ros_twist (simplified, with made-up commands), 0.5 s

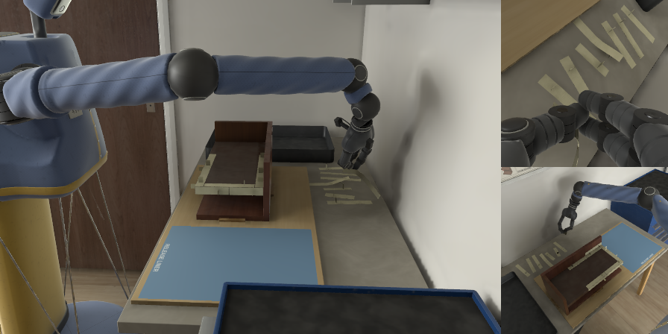R 1039 -60 157, -1 57 -82, 71 58 40, 0, tips 0 -7 176, 15 3 177, -15 4 178. Base. Camera 815 -1462 649, -6 94 -34, 100 7 0

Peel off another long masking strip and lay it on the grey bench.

twist: {linear: {x: -0.029, y: -0.005, z: -0.135}, angular: {x: 0.01, y: 0.02, z: -0.02}}
gripper: {position: 0.000}
thumb: {thumb_x: 0.000, thumb_y: -0.009, thumb_z: 0.004}
index: {index_x: 0.000, index_y: 0.006, index_z: 0.003}
middle: {middle_x: 0.000, middle_y: 0.008, middle_z: 0.002}
cmd_vel: {linear: {x: 0.000, y: 0.000}, angular: {z: -0.002}}
